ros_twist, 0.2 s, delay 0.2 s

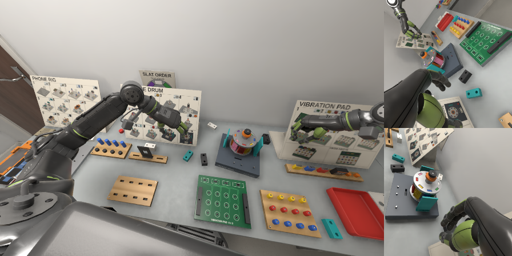R 501 -320 194, -7 6 -100, 61 80 0, 9, tips 16 35 125, 23 59 126, 6 58 125, -10 40 66, -21 39 60. L 410 181 188, 16 1 -99, -6 100 0, 69, tips 15 -5 125, 24 -88 125, 6 -88 125, -10 -40 66, -21 -39 59. Base. Camera 99 19 610, 64 16 -75, 25 -97 0

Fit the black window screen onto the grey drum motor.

right_twist: {linear: {x: 0.000, y: 0.000, z: 0.000}, angular: {x: 0.00, y: 0.00, z: 0.00}}
right_gripper: {position: 0.009}
right_thumb: {thumb_x: 0.000, thumb_y: 0.000, thumb_z: 0.000}
right_index: {index_x: 0.000, index_y: 0.000, index_z: 0.000}
right_middle: {middle_x: 0.000, middle_y: 0.000, middle_z: 0.000}
right_ring: {ring_x: 0.000, ring_y: 0.000, ring_z: 0.000}
right_little: {little_x: 0.000, little_y: 0.000, little_z: 0.000}
left_twist: {linear: {x: -0.075, y: 0.171, z: -0.020}, angular: {x: -0.01, y: -0.17, z: 0.09}}
left_gripper: {position: 0.069}
left_thumb: {thumb_x: 0.000, thumb_y: 0.000, thumb_z: 0.000}
left_index: {index_x: 0.000, index_y: 0.000, index_z: 0.000}
left_middle: {middle_x: 0.000, middle_y: 0.000, middle_z: 0.000}
left_ring: {ring_x: 0.000, ring_y: 0.000, ring_z: 0.000}
left_little: {little_x: 0.000, little_y: 0.000, little_z: 0.000}
cmd_vel: {linear: {x: 0.000, y: 0.000}, angular: {z: 0.00}}
